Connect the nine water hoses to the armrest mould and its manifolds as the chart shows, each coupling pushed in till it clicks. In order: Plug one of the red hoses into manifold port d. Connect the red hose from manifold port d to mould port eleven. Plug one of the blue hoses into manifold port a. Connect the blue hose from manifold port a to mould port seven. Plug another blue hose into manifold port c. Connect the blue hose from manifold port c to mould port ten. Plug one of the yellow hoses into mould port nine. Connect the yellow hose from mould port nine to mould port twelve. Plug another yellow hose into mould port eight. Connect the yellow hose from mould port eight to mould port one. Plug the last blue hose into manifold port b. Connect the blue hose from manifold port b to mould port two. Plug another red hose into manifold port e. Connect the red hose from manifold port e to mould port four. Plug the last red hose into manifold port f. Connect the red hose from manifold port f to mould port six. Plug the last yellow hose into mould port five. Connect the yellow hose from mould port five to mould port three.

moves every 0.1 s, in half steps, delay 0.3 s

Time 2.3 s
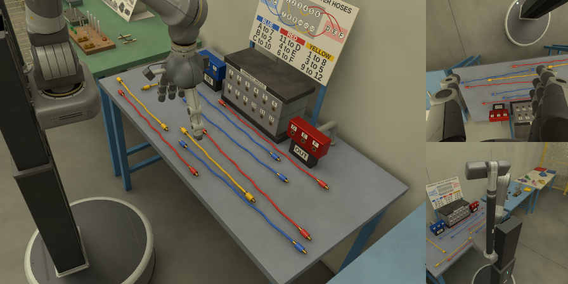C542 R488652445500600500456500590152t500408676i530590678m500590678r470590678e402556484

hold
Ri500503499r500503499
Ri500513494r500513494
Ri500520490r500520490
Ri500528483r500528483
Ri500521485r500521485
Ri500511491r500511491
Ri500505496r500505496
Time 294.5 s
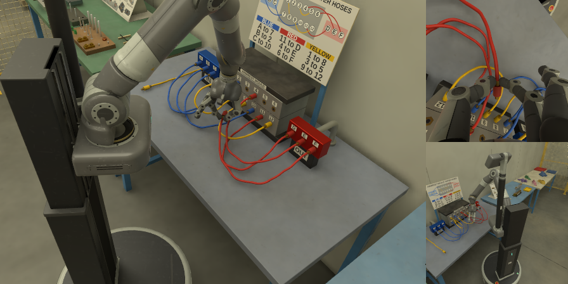C542 R524720530497600504408495539004t500486674i530594677m500513675r470594676e500578465

R557478494502534504500
R557484494504534505500
R564494494505532503500
R568506499506530502500
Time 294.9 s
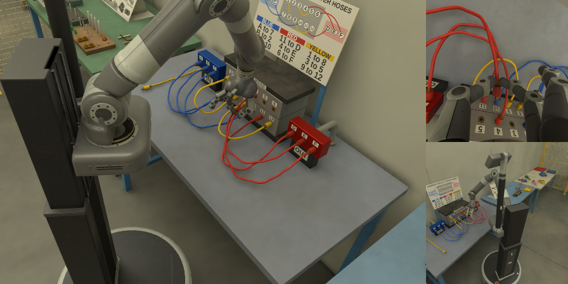C542 R537714529495600508422491562004t500486674i530594677m500513675r470594676e502579461

R559518512504520501500
R547526523
R534522522
R520512513
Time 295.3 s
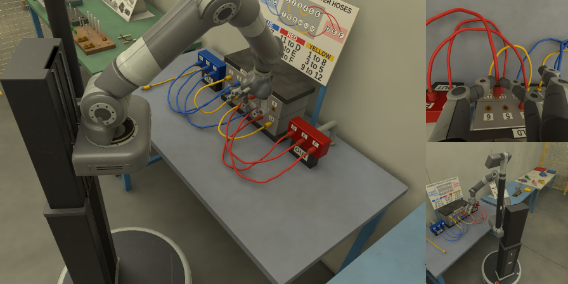C542 R551714529494599513439486578004t500486674i530594677m500513675r470594676e507585461

R508504505
hold
hold
hold
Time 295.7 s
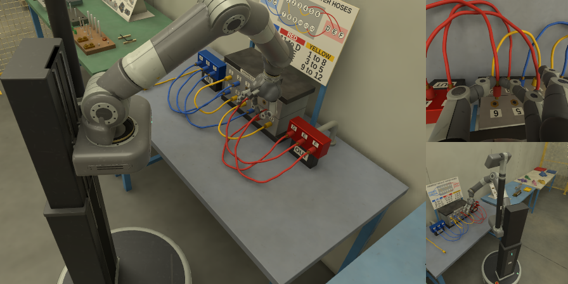C542 R557718533494599513440486579004t500486674i530594677m500513675r470594676e511589463

R502498501500502500500
R505500503499504502500
R508500505499504502500
R510500507499504502500
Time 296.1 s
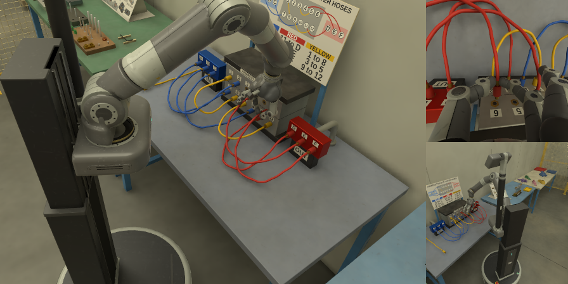C542 R557718533495599513440486579004t500486674i530594677m500513675r470594676e511589463

R509500504499504502500
R509500504499504502500
R508500505
R510500507
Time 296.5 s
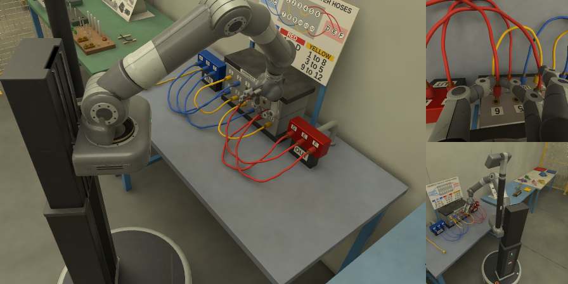C542 R559718534494599513443486581004t500486674i530594677m500513675r470594676e512591465

R510500507
R507498507502496497500
R507498507504494493500
R507498507504494493500
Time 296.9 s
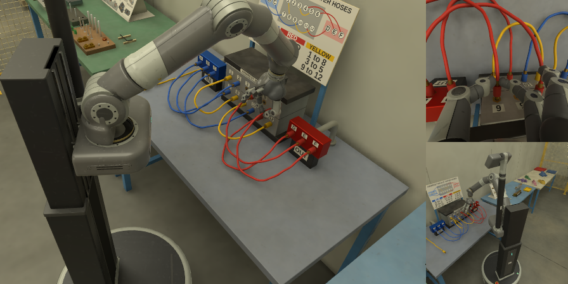C542 R561718536493599512444486582004t500486674i530594677m500513675r470594676e513593466

R509496508504494493500
R512498510504496493500
R511498509503496495500
R514496511
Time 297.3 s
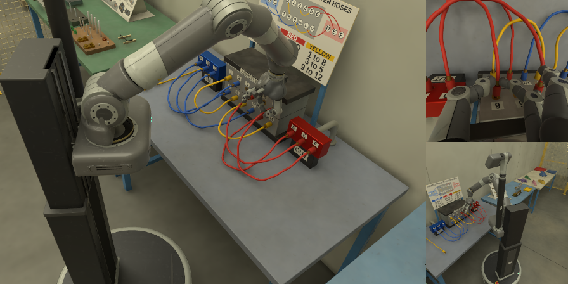C542 R563718537497599515440486579004t500486674i530594677m500513675r470594676e513592465

R517496514
R518498516
R521498519
R520498518
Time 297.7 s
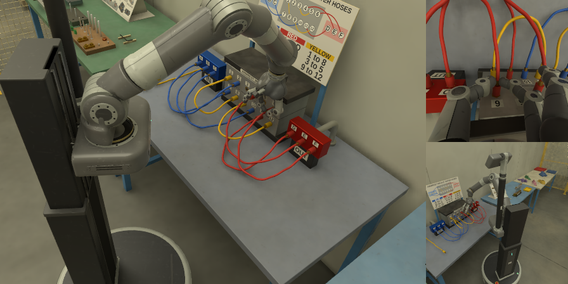C542 R563718537498599515439487578004t500486674i530594677m500513675r470594676e513593465

R523496520
R502502501500500500500
hold
hold
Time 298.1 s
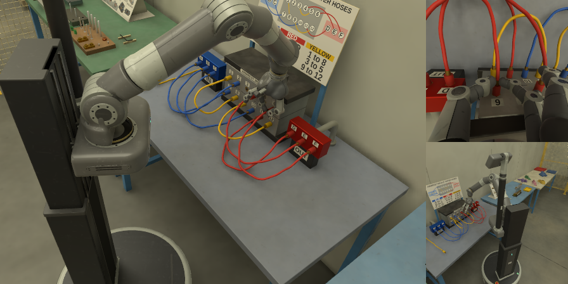C542 R564718538497599515439486578004t500486674i530594677m500513675r470595676e514594466

hold
hold
hold
R499500502
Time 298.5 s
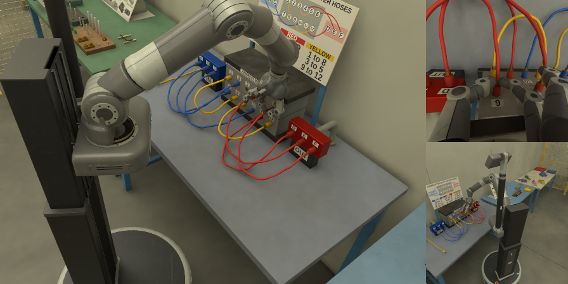C542 R564718538497599515439486578004t500486674i530594677m500513675r470595676e514593466

R497500498
hold
hold
R496500499t500524488i500501500
R494498498t500516492i500508496m500476488r500508496
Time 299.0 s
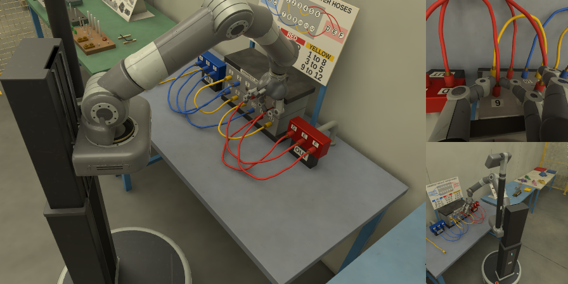C542 R564718538498599515439487578004t500486674i530594677m500513675r470595676e513593465

Rt500500498i500519489m500495498r500520489
R492494497t500489501i500522486m500510502r500520488
R490486493t500487501i500519487m500512503r500516489
R485474490500502500500t500487502i500512491m500513503r500514489
R468454494500514500500t500494501i500507494m500506501
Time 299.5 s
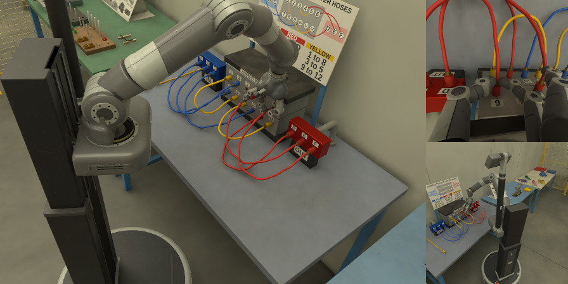C542 R564718538498599515439486578006t500484675i530606670m500513675r470608670e513592465

R448442502497526501500i500505496m500501500
R433454523497532501500t500501500
R425476542497536501500
R427490546497536501500
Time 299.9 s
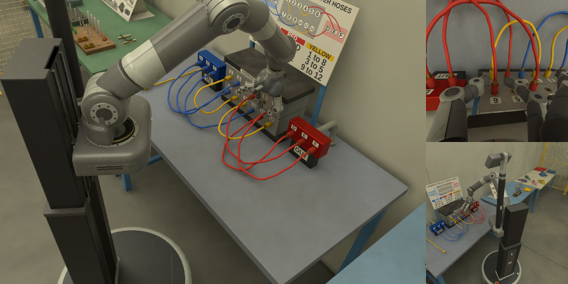C542 R558710536499599516445487582030t500472676i530622659m500525678r470624658e505583464

R428494541497536501500
R428496537497536501500
R430498533498536499500
R434500531499536502500
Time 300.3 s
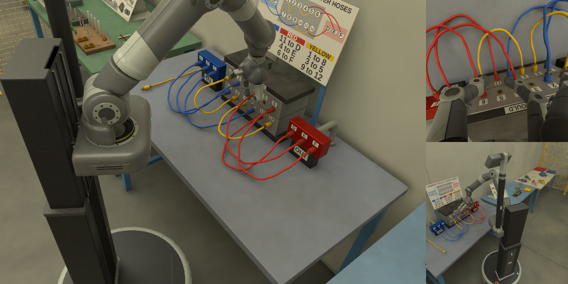C542 R543705545503599513469488594029t500473676i530624657m500525678r470625657e494575472

R437498531499536502500
R437498531497538501500
R437500531497536501500
R438500529499536502500
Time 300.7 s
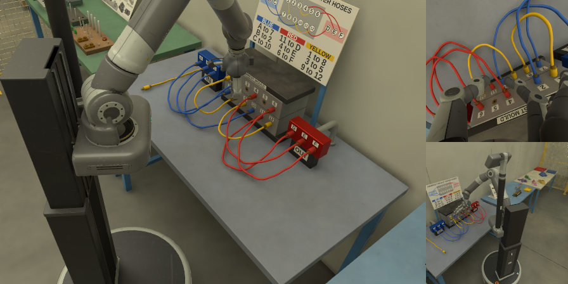C542 R528705552506599511496489599029t500473676i530624657m500525678r470625657e485571480

R442500527499536502500
R442498527499536502500
R442500527497536501500
R444500528497536501500
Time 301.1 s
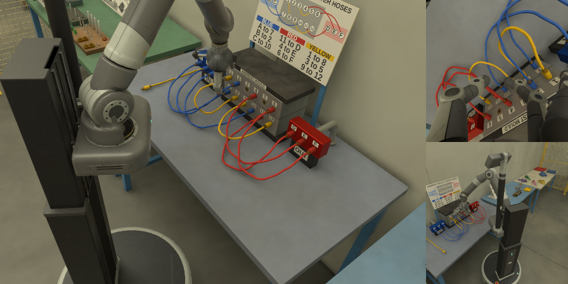C542 R514705558508599508525491596029t500473676i530624657m500525678r470625657e476570487

R446500532499536502500
R449500531499536502500
R448500533499536502500
R448500533499536502500
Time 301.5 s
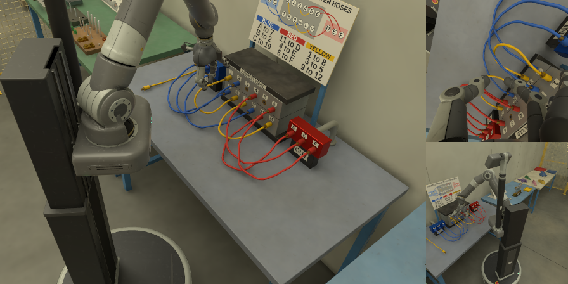C542 R502705564509600503551492586029t500473676i530624657m500525678r470625657e470570494

R449498534500536500500
R451500535500536500500
R451500535499536502500
R453500536501536503500
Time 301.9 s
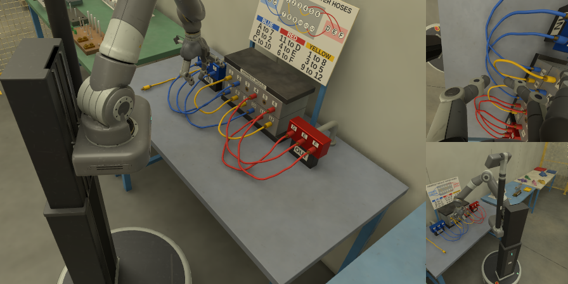C542 R490705572508600500573494568029t500473676i530624657m500525678r470625657e464571500

R453500539501536503500
R453500539499536502500
R455500540499536502500
R454500542501536503500
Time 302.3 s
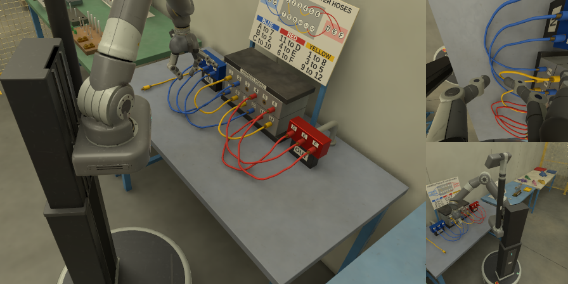C542 R479705580507600498589495545029t500473676i530624657m500525678r470625657e459574507

R456500543502536501500
R457500544502536501500
R456500545501536503500
R458502546501536503500
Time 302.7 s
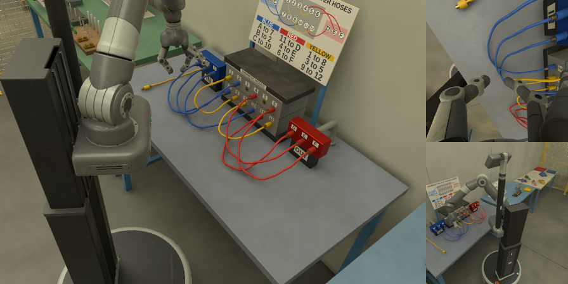C542 R469705589505600496598496517029t500473676i530624657m500525678r470625657e454578514

R457506548502536501500
R454510549502536501500
R456514550502536501500
R456520550503536502500
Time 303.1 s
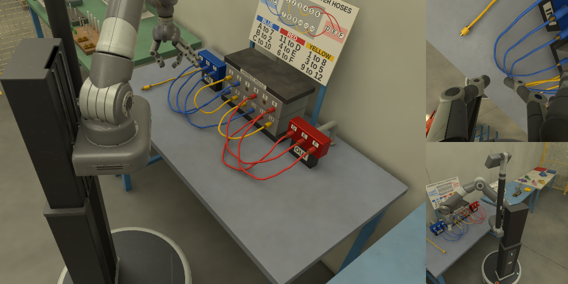C542 R460705599502600495599498489029t500473676i530624657m500525678r470625657e449584521

R457526548503536502500
R459534548502536501500
R459544545502536501500
R464558541504536501500
